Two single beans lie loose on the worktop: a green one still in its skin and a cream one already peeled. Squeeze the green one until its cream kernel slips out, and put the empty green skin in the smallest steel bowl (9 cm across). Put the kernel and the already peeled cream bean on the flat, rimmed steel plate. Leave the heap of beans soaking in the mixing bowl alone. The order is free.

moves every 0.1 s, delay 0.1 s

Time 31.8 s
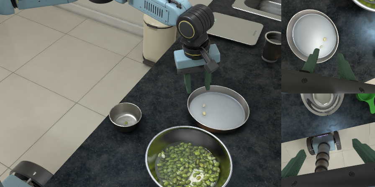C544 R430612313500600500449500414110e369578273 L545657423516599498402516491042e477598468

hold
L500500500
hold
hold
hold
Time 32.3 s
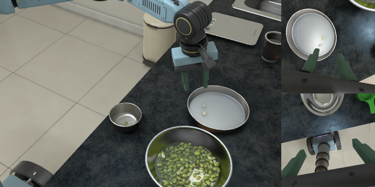C544 R430613313500600500449500414110e369578273 L544656423516599498402516491042e476598469

hold
hold
hold
hold
hold
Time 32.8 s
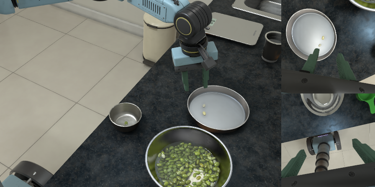C544 R430612313500600500449500414110e369578273 L544656423516599498402516491042e476598469

done
